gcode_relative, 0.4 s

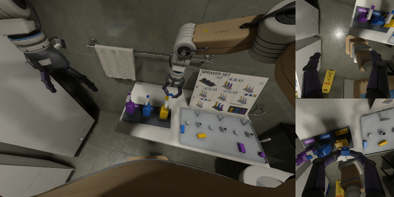R 449 -147 246, 0 0 -100, -50 -87 0, 17, tips 0 -16 146, 0 18 146. L 343 257 426, 0 0 -100, 0 -100 0, 126, tips 0 75 146, 0 -74 147. Base. Camera 92 -2 687, 61 -2 -79, -3 -100 0

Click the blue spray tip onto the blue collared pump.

T1 G91 G1 X0.0 Y0.5 Z0.1 A0.0 B0.0 C0.0 S2.2
T2 G91 G1 X0.0 Y0.6 Z-0.1
M100 (base) 2.8 1.0 9.0
